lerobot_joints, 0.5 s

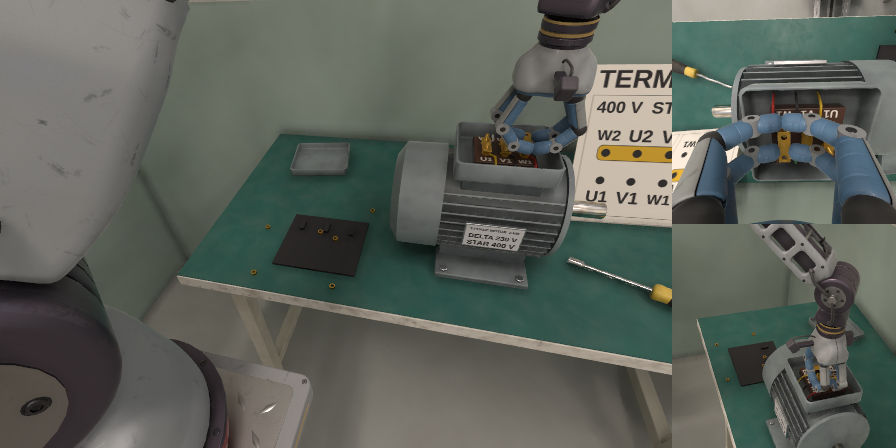R joints 36 39 92 0 49 -126, 753 -356 232, 0 0 -100, 0 100 0, 0, tips 18 -8 130, 18 5 130, -18 12 130, -18 -12 130. Torso joints 455. Base. Camera 225 -214 535, 70 23 -68, 25 -96 -7
{"j1.pos": 35.7, "j2.pos": 39.0, "j3.pos": 91.9, "j4.pos": -0.4, "j5.pos": 49.2, "j6.pos": -125.8, "grip.pos": 0, "thumb_x.pos": 18.4, "thumb_y.pos": -7.9, "thumb_z.pos": 129.9, "index_x.pos": 18.4, "index_y.pos": 4.5, "index_z.pos": 130.0, "middle_x.pos": -18.4, "middle_y.pos": 12.3, "middle_z.pos": 130.2, "ring_x.pos": -18.4, "ring_y.pos": -12.4, "ring_z.pos": 130.2, "t1.pos": 455.0, "forward.pos": 0.0, "left.pos": 0.0, "turn_left.pos": 0.0}

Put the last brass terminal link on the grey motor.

{"j1.pos": 35.7, "j2.pos": 39.1, "j3.pos": 91.9, "j4.pos": -0.3, "j5.pos": 48.9, "j6.pos": -125.7, "grip.pos": 0, "thumb_x.pos": 18.4, "thumb_y.pos": -6.1, "thumb_z.pos": 128.6, "index_x.pos": 18.4, "index_y.pos": 1.8, "index_z.pos": 128.6, "middle_x.pos": -18.4, "middle_y.pos": 8.4, "middle_z.pos": 128.2, "ring_x.pos": -18.4, "ring_y.pos": -8.5, "ring_z.pos": 128.2, "t1.pos": 455.0, "forward.pos": -0.2, "left.pos": 0.0, "turn_left.pos": 0.0}
